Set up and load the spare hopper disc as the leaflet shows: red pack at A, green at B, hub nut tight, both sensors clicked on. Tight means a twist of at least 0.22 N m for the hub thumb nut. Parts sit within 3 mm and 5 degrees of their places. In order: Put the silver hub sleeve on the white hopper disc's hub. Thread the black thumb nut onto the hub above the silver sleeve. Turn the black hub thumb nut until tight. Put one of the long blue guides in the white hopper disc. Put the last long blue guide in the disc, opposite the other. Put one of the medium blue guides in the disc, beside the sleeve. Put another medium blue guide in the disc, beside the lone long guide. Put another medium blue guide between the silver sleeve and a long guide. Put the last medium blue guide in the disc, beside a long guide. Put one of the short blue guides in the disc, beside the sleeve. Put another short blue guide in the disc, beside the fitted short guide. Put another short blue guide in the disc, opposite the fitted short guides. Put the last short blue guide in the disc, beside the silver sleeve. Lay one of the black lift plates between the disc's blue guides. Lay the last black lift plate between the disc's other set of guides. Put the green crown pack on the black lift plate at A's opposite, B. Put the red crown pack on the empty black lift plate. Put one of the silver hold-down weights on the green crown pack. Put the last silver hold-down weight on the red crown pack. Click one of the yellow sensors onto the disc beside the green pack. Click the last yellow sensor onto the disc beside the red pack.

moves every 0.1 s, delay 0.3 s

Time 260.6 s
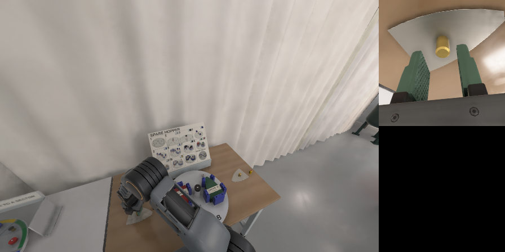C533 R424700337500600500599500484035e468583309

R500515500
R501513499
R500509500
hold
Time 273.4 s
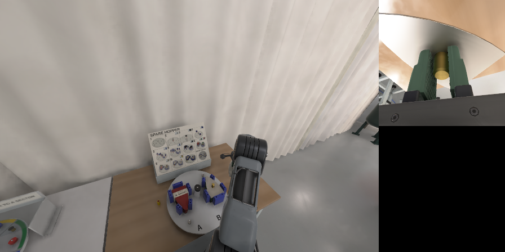C533 R575677393500600500484500599018e551577332

R451494477500484501500
R451497478500484501500
R452499478499483500500
R453500477499483500500
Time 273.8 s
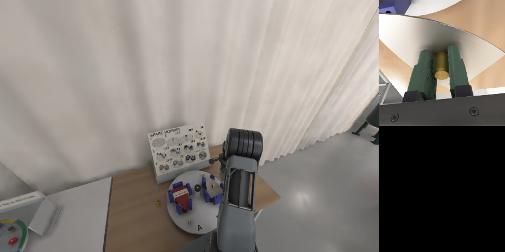C533 R554672384501600500460500592018e540565325

R452500476500484501500
R452499476500484501500
R452499476500484500500
R452499478500484500500
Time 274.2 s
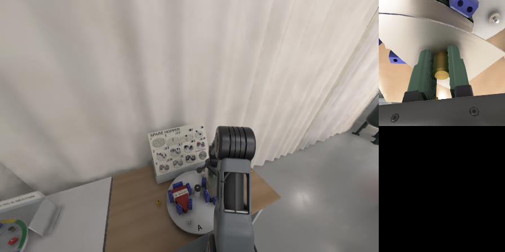C533 R533672374501600500438500579018e530559319

R451498478499484501500
R451499478499484501500
R454501479500485500500
R459505481500486500500
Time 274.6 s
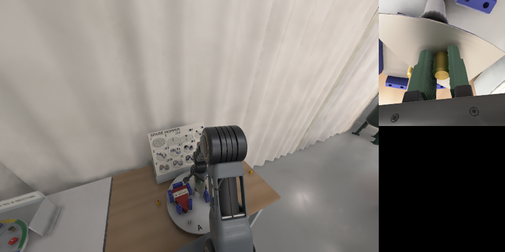C533 R511672364501600500421500561018e520555313

R468511485500490501500
R477515489500494501500
R488515494
R496513498
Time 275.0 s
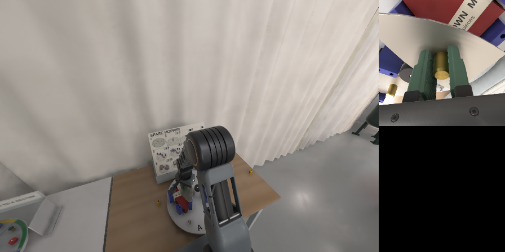C533 R492673355501600500409500542018e511554310

R500507500
hold
hold
hold
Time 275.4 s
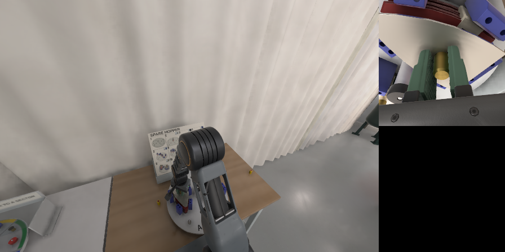C533 R487680353500600500408500539018e506557313

R500500500499499500500
R499502500
R499503500
R500504501
R500504501
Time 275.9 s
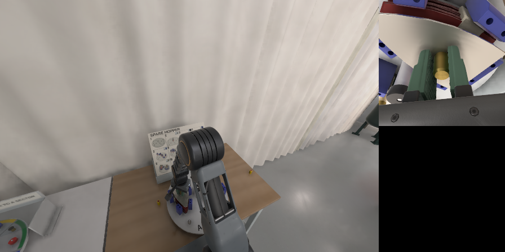C533 R487680353500600500408500539018e506557313

R500505501
R499505500
R500504500
R500504500
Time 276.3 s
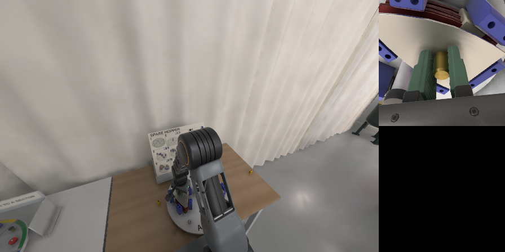C533 R487682353500600499408500538018e505558315

R500504500
R500504500
R501504500
R501505500
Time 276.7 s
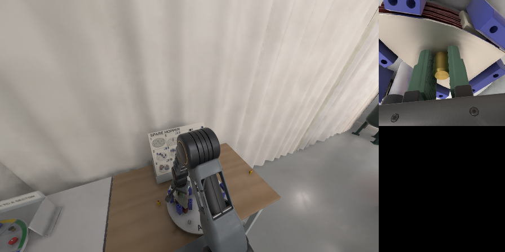C533 R487684353500600500408500538018e505560316

R500505500
R500499500
hold
hold
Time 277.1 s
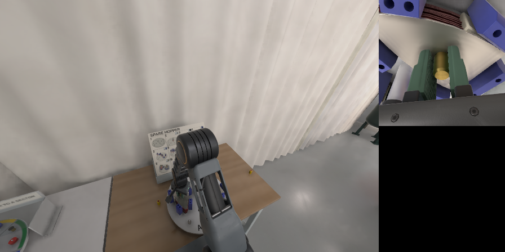C533 R487686353500600500408500538018e504561318

hold
hold
hold
R500500500500500500515
